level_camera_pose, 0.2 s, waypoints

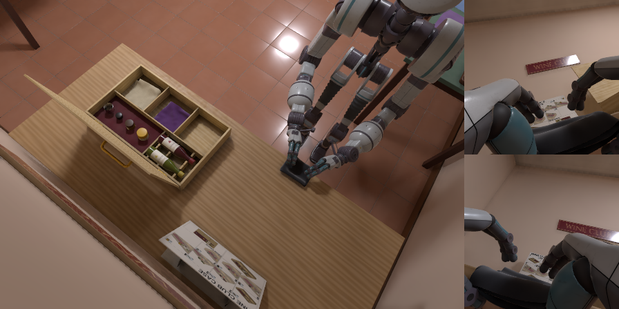R 413 1378 575, -14 43 -89, -28 -88 -38, 78, tips 21 8 153, 29 106 154, 6 107 155. L 489 1374 516, -82 43 -39, 28 88 38, 78, tips 21 -10 153, 29 -107 155, 6 -109 154. Base. Camera 2197, 7 91 40, 100 -8 0
R603844394486543411472412462078t500500500i500500500m500500500 L622844379418543461528588538078t500500500i500500500m500500500 B500500500

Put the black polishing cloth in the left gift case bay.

R605844396486543411472412462070t500506500i501494500m500494500 L624843381418543461528588538067t500495500i500506500m500507500
